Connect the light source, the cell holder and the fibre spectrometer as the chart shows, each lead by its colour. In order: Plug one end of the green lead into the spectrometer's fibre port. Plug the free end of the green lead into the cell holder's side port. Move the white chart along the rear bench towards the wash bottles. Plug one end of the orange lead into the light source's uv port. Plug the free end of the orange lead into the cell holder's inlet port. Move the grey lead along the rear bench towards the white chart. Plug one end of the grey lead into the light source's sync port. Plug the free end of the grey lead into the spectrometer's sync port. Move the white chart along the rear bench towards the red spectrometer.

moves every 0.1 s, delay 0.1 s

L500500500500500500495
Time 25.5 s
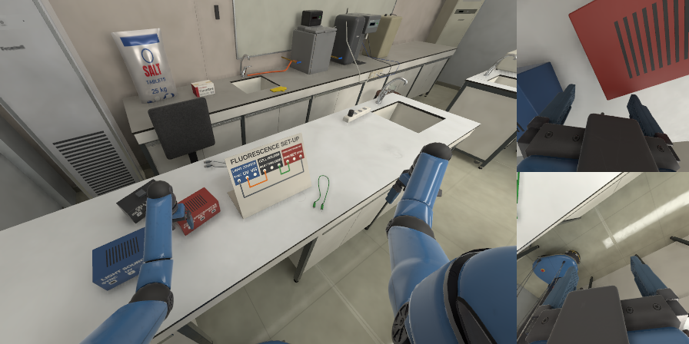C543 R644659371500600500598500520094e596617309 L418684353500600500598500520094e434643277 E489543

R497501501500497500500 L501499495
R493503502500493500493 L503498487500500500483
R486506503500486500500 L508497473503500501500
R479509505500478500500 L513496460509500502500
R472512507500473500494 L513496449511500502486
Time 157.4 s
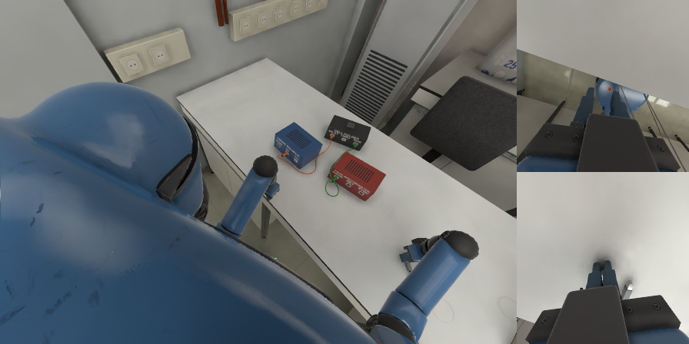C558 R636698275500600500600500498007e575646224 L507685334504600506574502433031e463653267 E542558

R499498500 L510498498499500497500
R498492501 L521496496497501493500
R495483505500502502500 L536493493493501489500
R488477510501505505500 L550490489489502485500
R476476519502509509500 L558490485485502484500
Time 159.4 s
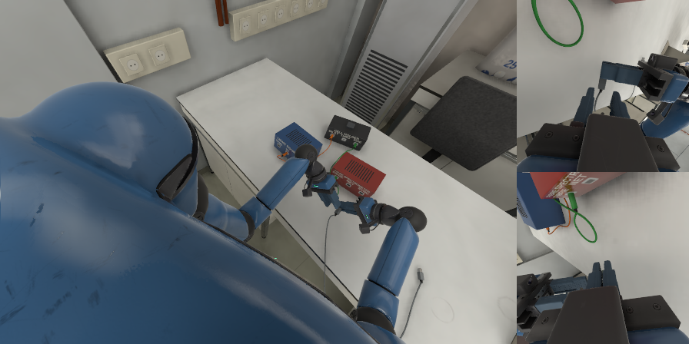C558 R580682321447570547552571453007e566647228 L570673318552571453553429452031e485650291 E542558

R499499500
hold
hold
hold
hold
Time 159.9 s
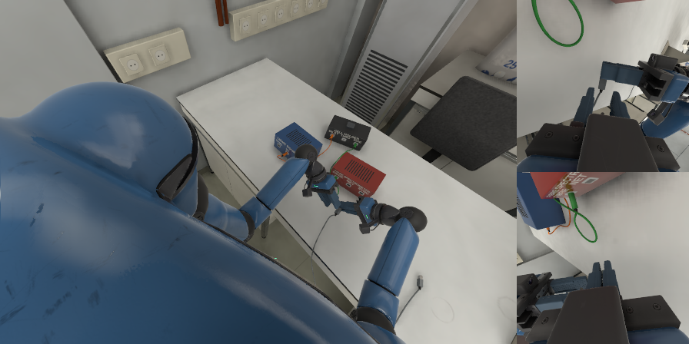C558 R580682321447570547552571453007e566647228 L570673318552571453553429452031e485650291 E542558

hold
hold
hold
hold
hold
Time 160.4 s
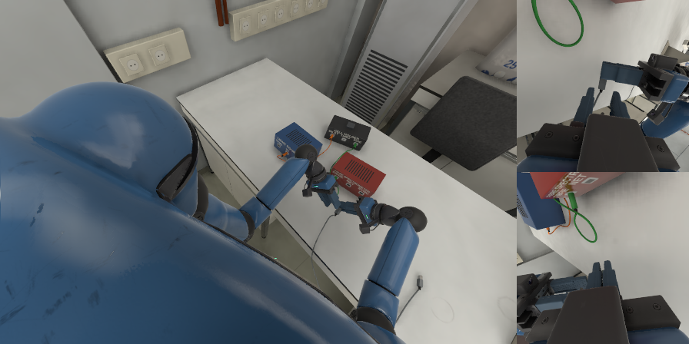C558 R580682321447570547552571453007e566647228 L570673318552571453553429452031e485650291 E542558

hold
hold
hold
hold
hold
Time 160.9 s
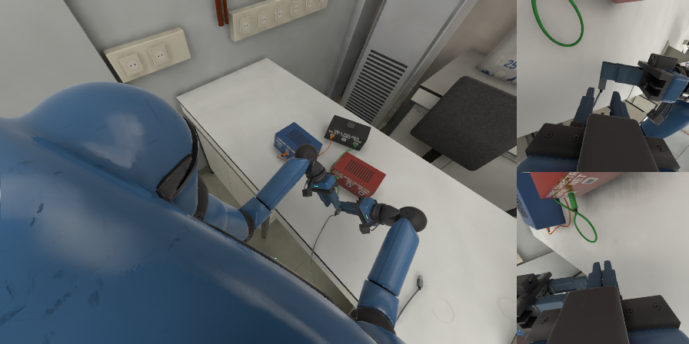C558 R580682321447570547552571453007e566647228 L570673318552571453553430452031e485650291 E542558

hold
hold
hold
hold
hold
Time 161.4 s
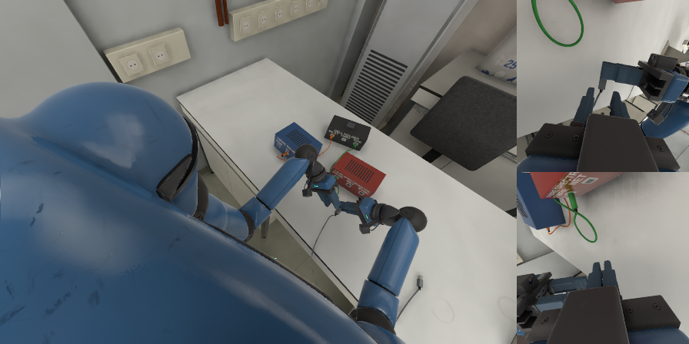C558 R580682321447570547552571453007e566647228 L570673318552571453553430452031e485650291 E542558

hold
hold
hold
L501502499
L504505498
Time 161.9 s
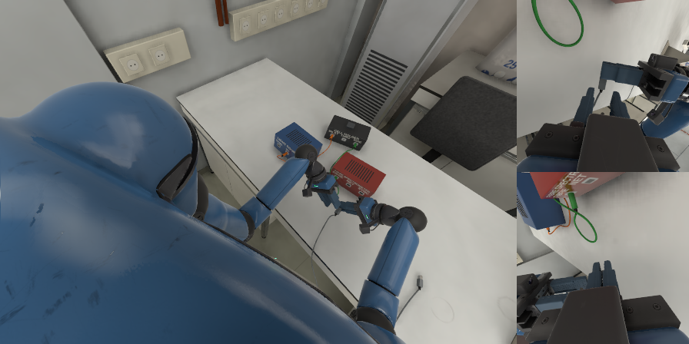C558 R580682321447570547552571453007e566647228 L571673318552571453553429452031e485650291 E542558

L507510495
L510514493
L511516491500499500500
L511514491
L508510493
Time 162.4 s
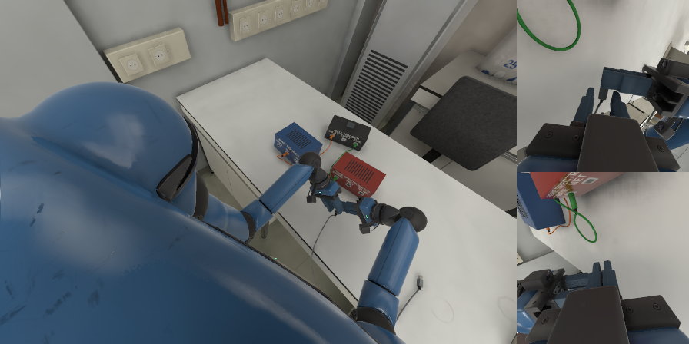C558 R580682321447570547552571453007e566647228 L576681314552571453553430453031e485650289 E542558

L505506496
L502503498
R500500500 L500501500500500499469
hold
hold
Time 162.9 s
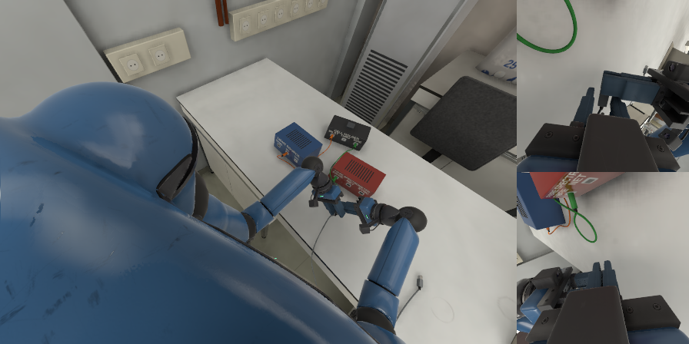C558 R580682321447570547552571453007e566647228 L577683313553571453552429453031e486650289 E542558

hold
hold
hold
R500499500500500500517
hold
hold
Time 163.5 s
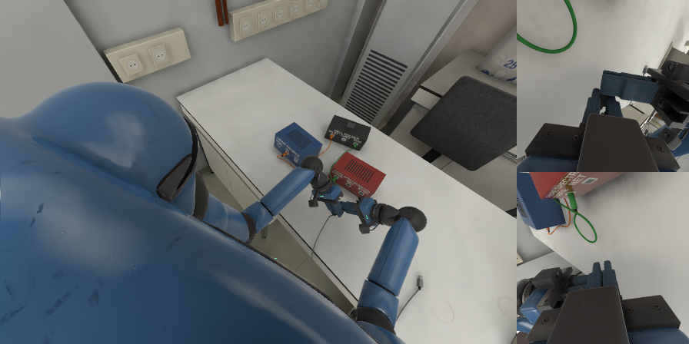C558 R580682321447570547552571453014e566647228 L577683313553570453552429453014e485650289 E542558

hold
R501499499
R504496497
R507492493500500499500
R512487487499500498500
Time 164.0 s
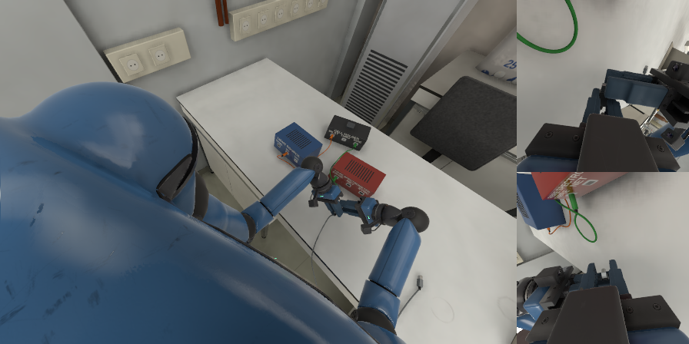C558 R582680320448571547553571453024e566647227 L577683313553570453552429453014e485650289 E542558

R515484479498500498504 L499499500501500501500
R517488466495500495500 L493498506502500502500
R517495454491500490500 L484498513503501503500
R515501447489500487500 L471498523505502506500
R513506444489500484500 L460497533507502508500
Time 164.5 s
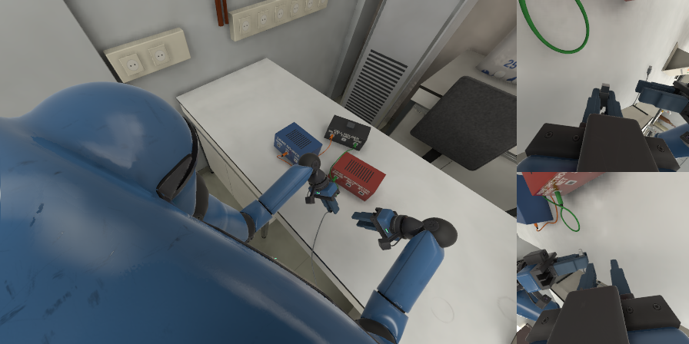C558 R591675299459582539561557445028e564650220 L570682319548576456555434449014e484650290 E542558

R512509441491501480500 L454496540509503509500
R512509438492501478500 L451495543510503510500
R512508436491501479504 L450497544513503509500
R513506437489502481503 L450499545516503507500
R513505441487502483500 L450500545518502507500
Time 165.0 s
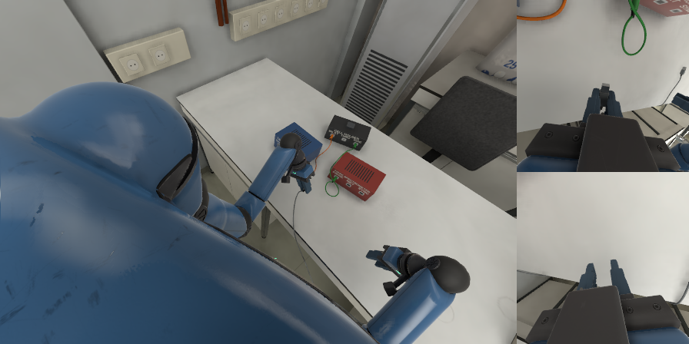C558 R598679266493597524574521436028e547653201 L544680342535590472561456434014e481650294 E542558

R512504447487502486500 L451501546518501508500
R510504460489502491500 L456501550515501509500
R507503474492501495500 L462500554512502510500
R504502488495500497500 L470499557509502512500
R502501497498500499500 L476499558506502514500
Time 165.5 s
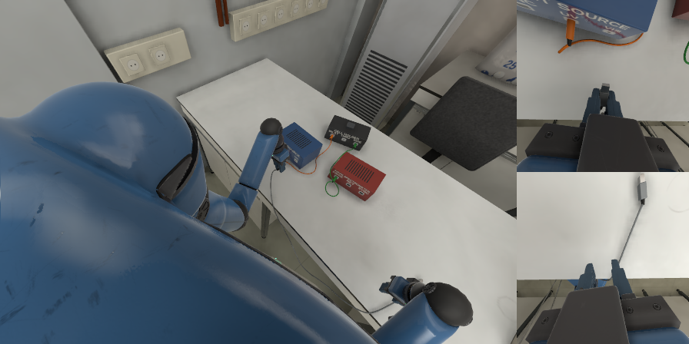C558 R602681247509599508574499433031e540652195 L521681370518598495563484424014e481647303 E542558

L480503556503502513500
L482509551502502511500
L490517541503501508500
L498521531504501505500
L504516519
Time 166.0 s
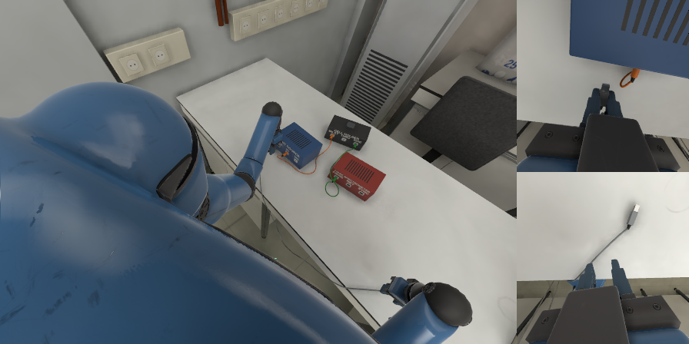C558 R602681247509599507574498433031e540652195 L514688394501600499563499422014e486638321 E542558

L506509510
hold
L502501501
hold
hold
